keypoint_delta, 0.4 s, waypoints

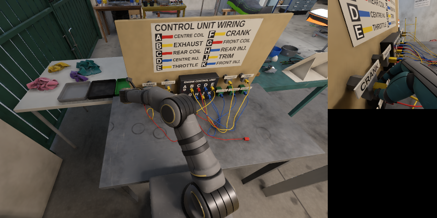R -87 531 621, -10 62 78, 99 0 13, 1, tips 10 32 104, 14 52 106, 5 38 53. Base. Head -8 49. Camera 707, 0 75 66, 100 0 0

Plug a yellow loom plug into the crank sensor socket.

R499501507503499502494499501t506522490i503474489m500500500 B500500500
